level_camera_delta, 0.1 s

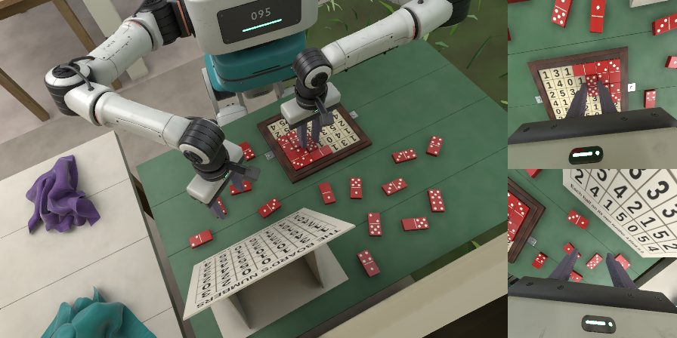R -142 721 306, 0 100 0, -53 0 -85, 69. L 57 757 483, 0 100 0, -90 0 -44, 26. Base. Camera 1574, -10 88 47, 99 12 0

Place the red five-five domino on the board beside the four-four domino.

R500500500 L500501500500500500515 B500500500
